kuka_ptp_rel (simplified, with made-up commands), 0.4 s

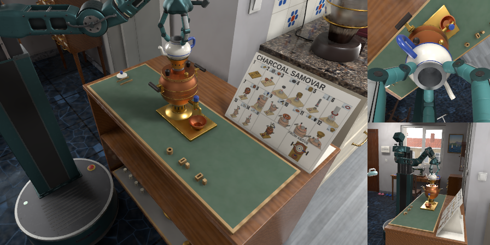R joints -58 80 48 29 -101 141, 365 540 367, 1 -3 -100, 33 -94 3, 51, tips 0 -32 153, 30 17 152, -30 17 152. Torso joints 633. Base. Camera 1082 -24 778, -57 47 -67, 64 77 0

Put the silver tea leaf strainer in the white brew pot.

PTP_REL {A1 0.01, A2 -0.04, A3 0.12, A4 0.01, A5 -0.07, A6 0.03}
GRIP(54.7)
SET_thumb({thumb_x 0.0, thumb_y -8.7, thumb_z 1.8})
SET_index({index_x 14.8, index_y 4.5, index_z 4.3})
SET_middle({middle_x -14.3, middle_y 4.4, middle_z 3.4})
